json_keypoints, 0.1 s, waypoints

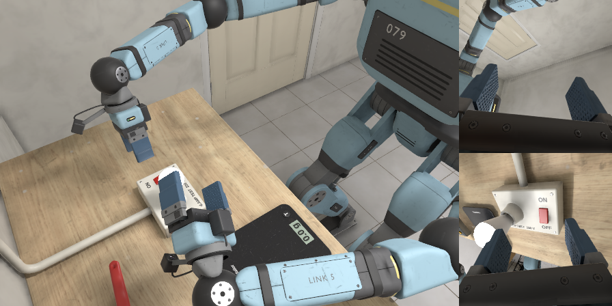R 776 -200 143, 0 43 -90, 0 -90 -43, 75. L 764 52 272, -29 -92 26, 69 -1 73, 94. Camera 904 383 750, -36 -56 -74, -84 55 -1
{"right": {"points": [775.2, -251.0, 251.6, 775.6, -157.1, 163.2, 775.7, -242.7, 122.9]}, "left": {"points": [798.7, 161.9, 240.1, 803.0, 51.1, 313.3, 724.7, 52.0, 230.5]}}

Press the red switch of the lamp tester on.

{"right": {"points": [775.1, -258.4, 269.7, 774.6, -160.1, 183.0, 774.7, -255.2, 138.7]}, "left": {"points": [798.7, 161.9, 241.7, 802.4, 50.3, 313.7, 724.7, 52.1, 230.3]}}
